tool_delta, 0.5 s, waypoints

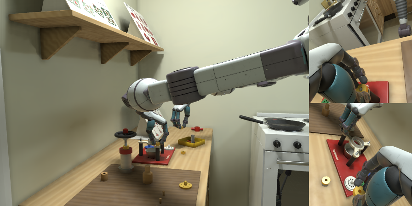R 157 311 1486, 0 100 0, -86 0 -51, 17, tips 22 39 153, 34 77 155, 9 76 154. L 13 342 1250, 1 100 1, -96 2 -29, 18, tips 25 -38 153, 34 -76 154, 9 -76 154. Base. Camera 457, 0 12 99, 100 1 0

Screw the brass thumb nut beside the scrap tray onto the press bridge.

R500500500500500500485t502513497i498491497m500495498 L499500500500500501507t500504500i500495500m500496500 B500500500
